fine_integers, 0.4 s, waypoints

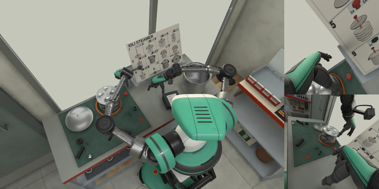R 428 -38 214, -18 19 -97, 73 68 0, 60, tips 16 -4 125, 15 98 126, 6 43 74, -10 40 66, -22 39 60. L 625 105 215, 1 0 -100, -100 1 -1, 96, tips 15 12 123, 23 -106 124, 6 -102 126, -10 -40 66, -22 -39 59. Base. Camera -119 395 1252, 46 -27 -84, -51 -86 0
42811,-3840,21358,-11593,-26547,-1470,6013,1557,-425,12476,1483,9827,12557,619,4349,7400,-974,4024,6585,-2163,3934,5972,62541,10502,21528,-22096,22283,-147,9600,1541,1185,12312,2328,-10563,12433,607,-10159,12574,-955,-4048,6591,-2168,-3892,5932,0,0,0

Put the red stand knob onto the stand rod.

42809,-3853,21358,-11593,-26547,-1471,5958,1540,-424,12477,1480,9822,12559,621,4350,7410,-974,4023,6592,-2147,3936,5981,62570,10477,19389,-22094,22283,-147,8664,1537,20,12398,2340,-9779,12528,652,-9637,12511,-956,-4051,6558,-2153,-3893,5938,-4,-18,2
